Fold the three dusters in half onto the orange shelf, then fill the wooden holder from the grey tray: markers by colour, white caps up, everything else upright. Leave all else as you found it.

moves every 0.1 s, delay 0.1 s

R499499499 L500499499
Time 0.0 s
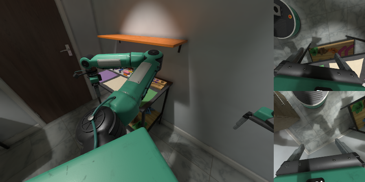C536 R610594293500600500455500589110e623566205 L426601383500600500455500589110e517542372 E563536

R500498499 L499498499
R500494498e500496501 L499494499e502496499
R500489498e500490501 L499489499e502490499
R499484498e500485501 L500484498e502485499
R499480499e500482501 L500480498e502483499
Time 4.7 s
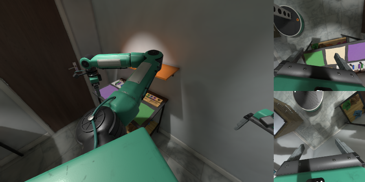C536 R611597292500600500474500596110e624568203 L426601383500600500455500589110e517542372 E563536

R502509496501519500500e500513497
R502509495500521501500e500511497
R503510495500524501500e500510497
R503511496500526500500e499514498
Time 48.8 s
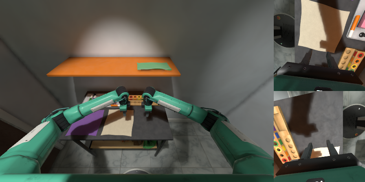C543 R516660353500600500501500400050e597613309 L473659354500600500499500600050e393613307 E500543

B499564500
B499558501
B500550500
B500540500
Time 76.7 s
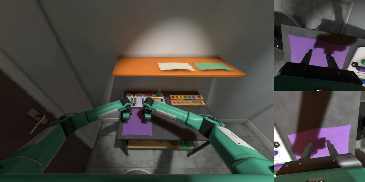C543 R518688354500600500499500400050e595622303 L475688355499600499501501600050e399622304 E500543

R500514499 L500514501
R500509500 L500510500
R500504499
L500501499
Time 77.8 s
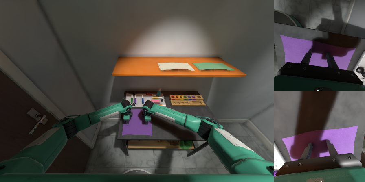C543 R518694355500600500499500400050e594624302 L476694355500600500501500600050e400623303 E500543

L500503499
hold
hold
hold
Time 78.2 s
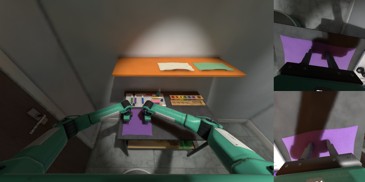C543 R518694355500600500499500400050e593624303 L476694356500600500501500600050e401623304 E500543

L500502499
R500503499
hold
R500502499500500500494 L500502499500500500495
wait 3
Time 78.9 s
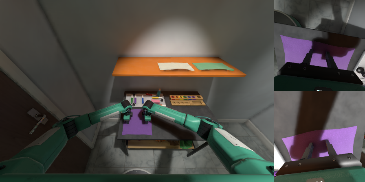C543 R518694355500600500499500400045e593624303 L476694356499600500501500600045e401623304 E500543

R500502499500500500495 L500502499500500500495
hold
hold
L500503499
R500502499500500500494 L500503499500500500494
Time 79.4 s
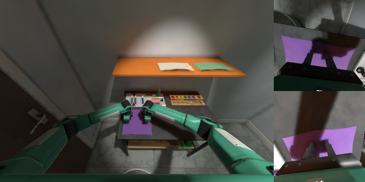C543 R518694355500600500499500400040e593624303 L476694356499600500501500600041e401623304 E500543

L500502499
hold
hold
R500502499500501500495 L500502499500500499494
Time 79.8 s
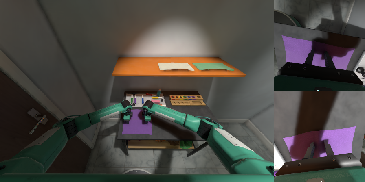C543 R517694355500600500499500400035e593624303 L476694356499600500501500600035e401623304 E500543

hold
R501502499500500500500 L499503499500500500500
hold
R500502499500500500494 L500502499500500500495
hold
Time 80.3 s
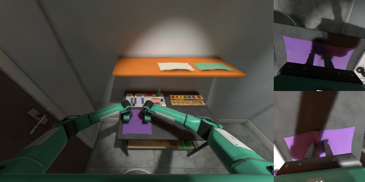C543 R517694355500600500499500400025e593624303 L476694356500600500501500600026e400623303 E500543

hold
R501503499
R501502499500500500495 L500503499500500500494
hold
hold
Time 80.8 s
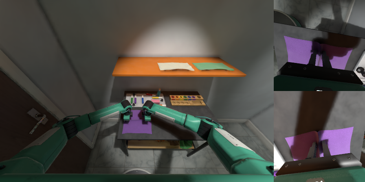C543 R518694355500600500499500400021e593624303 L476694356500600500501500600020e401623304 E500543

L499502499
R500503500500500500494 L499502499500500500495
hold
hold
R501502499 L500503499
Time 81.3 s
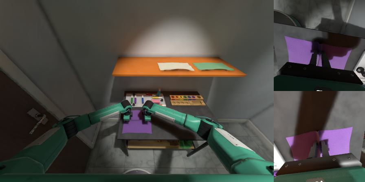C543 R517694355500600500499500400015e593624303 L476694356500600500502500600016e400623304 E500543

R501502499500500500495 L500503499500500500494
hold
hold
L499502499
R500502499500501500497 L499502499500500500497
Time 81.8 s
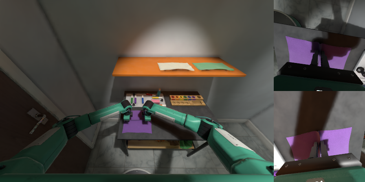C543 R518694355500600500499500400011e593624303 L476694356500600500502500600010e401623304 E500543

hold
R500503499500500500497
hold
R500502499 L500503499500500500495
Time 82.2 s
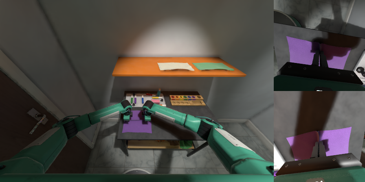C543 R517694355500600500499500400002e593624303 L476694356500600500502500600005e400623303 E500543

hold
hold
L500502498
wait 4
R500497499 L500496498
R500489499 L499489498
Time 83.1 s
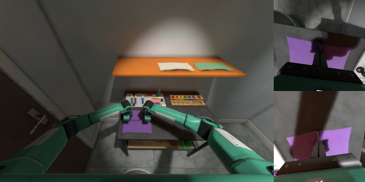C543 R517694354500600500499500400002e593624303 L476694355500600500502500600002e400623303 E500543

R501480500 L499480500500499500500
R501473500 L499474500
R501471499 L500470499
R501471499 L499470499
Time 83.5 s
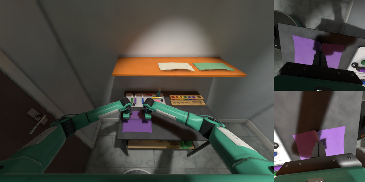C543 R518684355499600500499500400002e596621304 L476684355500600500501500600002e398620304 E500543

R501471499 L499471500
R501470500500499499500 L499471500499499500500
R500470500 L499471499
R499470500 L499471499
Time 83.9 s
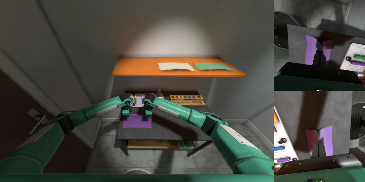C543 R518672355500600500500500400002e597617306 L476672355500600499500501600002e396617306 E500543

R500469500501500500500 L500470499501500500500
R500468500502500500500 L500468499503500500500
R501463501506500500500 L500463500506500500500
R501458502510500499500 L500458501509499500500
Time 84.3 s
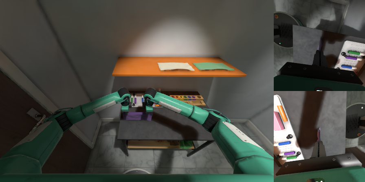C543 R518659355500600504500504400002e599612308 L476659356501600504500496600002e394612308 E500543

R501456503512500500500 L500455502511499501500
R500455503512500500500 L500454502512500501500
R501455502511500500500 L500455502512500500500
R501454502512500499500e505480509 L500455502512500500500e495480508
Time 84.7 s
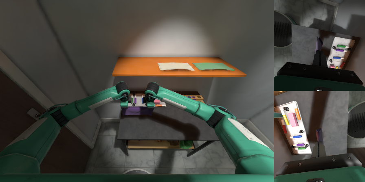C543 R518640357500598521500521402002e602606311 L476640357500598520499480598002e391606311 E500543

R500455502512500499500e504479509 L499454502512500500500
R499455502512500499500 L498454502512500501500
R499455501512500500500 L498454502512500500500
R499455501512500500500 L499453502512500500500
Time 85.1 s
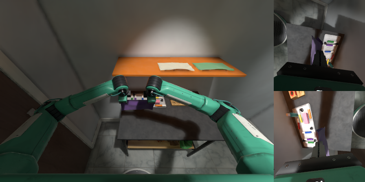C543 R518622358500593538500538407002e603598314 L475622358500593537500463593002e390598314 E500543

R501455502512500500500 L499453503512500501500
R501455503512500500500 L499453504512500501500
R501454504511500499500 L499454505512500500500
R501453505511501499500e497475510 L498453506511500500500
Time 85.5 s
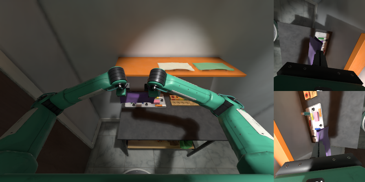C543 R517603359500585553500553415002e603590318 L475602360500585552500448585002e390589318 E500543

R501453506509501499500 L498454506509499500500
R501454507506500500500 L498455506506499501500e504474509
R501455508505500500500 L499456507505499501500e505473509
R502455510505500500500 L499456509505500501500e506474508
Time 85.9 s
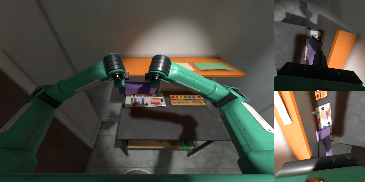C543 R517584362500579561500561421002e601580321 L475583363500580561500439580002e392579321 E500543

R502456510505501499500 L499457510505500500500e504476506
R502455510504501499500 L499456512505500500500
R501456512505500499500 L499456514505499500500
R501458516505500500500 L500458517505499501500
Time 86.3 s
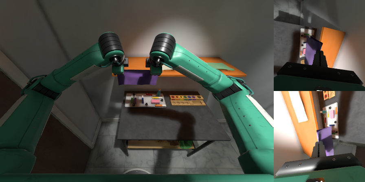C543 R518566367500575566500566425002e599569324 L475566368500575566500434575002e394569324 E500543

R501462523505500500500 L500462523505500501500
R501467529505500500500 L500468529505500500500
R500476534 L499477533
R501484537 L499485535
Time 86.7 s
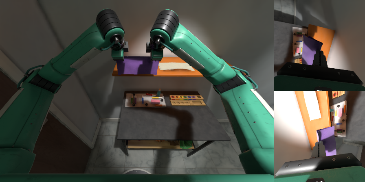C543 R518553378500571570500570429002e595561326 L475552379500571570499430571002e397561326 E500543

R501492539 L499492538
R502498539 L499497539
R502502540 L500501540
R502503541 L500503540
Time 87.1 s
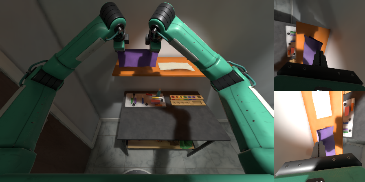C543 R518551395500571570500570429002e592560327 L476551395500572570499430572002e402559327 E500543

R501504540 L499504540
R500504540 L498503540
R501504540 L498503540
R502503540 L497503540
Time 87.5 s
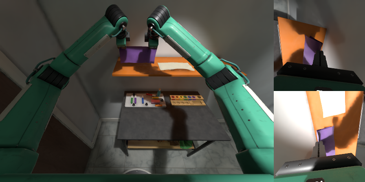C543 R518552411500571570500570429002e586559329 L475552412500572570499430572002e407558328 E500543

R502503540 L498505540
R502504539 L497506540
R502505540 L498506540
R503505539 L499504539
